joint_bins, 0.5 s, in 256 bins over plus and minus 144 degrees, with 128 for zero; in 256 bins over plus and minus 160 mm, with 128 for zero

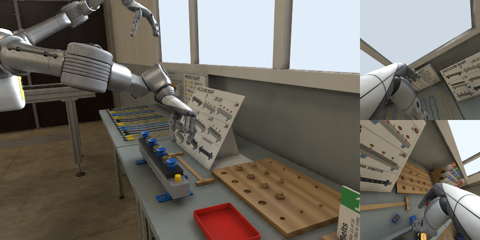R joints 43 77 -59 117 46 -100 101, 550 -502 130, -25 -13 -96, 56 -83 -3, 20, tips 14 25 134, 16 76 135, 7 47 80, -11 44 72. L joints 111 37 -67 69 -102 90 -124, 674 -29 506, 0 0 -100, -100 0 0, 104, tips 9 10 133, 25 -112 135, 6 -113 135, -11 -113 131. Torso joints 757. Camera 85 -1242 415, 51 82 -24, 84 -54 -5

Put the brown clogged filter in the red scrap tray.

130 120 124 118 129 121 131 50 128 128 128 128 128 128 128 128 128 128 128 128 128 128 128 128 128 128 128 255 128 128 128 128 128 128 128 128 128 128 128 128 128
